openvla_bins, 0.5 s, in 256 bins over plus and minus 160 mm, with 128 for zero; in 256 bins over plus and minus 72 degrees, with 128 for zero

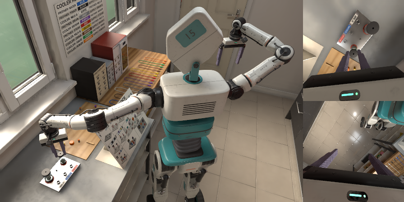R 497 -251 1453, -3 76 65, -98 10 -16, 128. L -511 294 1247, -3 76 65, -93 22 -30, 33. Base. Camera 1156, 3 -76 -65

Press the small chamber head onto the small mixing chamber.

128 128 128 128 128 128 255 128 134 132 128 128 128 45 128 128 128
